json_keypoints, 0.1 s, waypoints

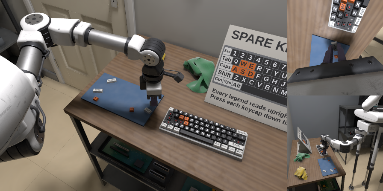R 629 -149 898, 0 0 -100, -87 -49 0, 15. Base. Camera 131 -406 1571, 56 34 -75, 46 -88 -5
{"arm": {"points": [628.8, -148.8, 1017.9, 644.3, -140.0, 898.0, 613.7, -157.1, 897.9]}, "base": [0.0, 0.0, 0.000]}

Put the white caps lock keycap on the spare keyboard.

{"arm": {"points": [623.5, -178.6, 1016.6, 639.2, -173.0, 896.7, 607.9, -183.6, 896.6]}, "base": [0.5, -0.4, 0.000]}
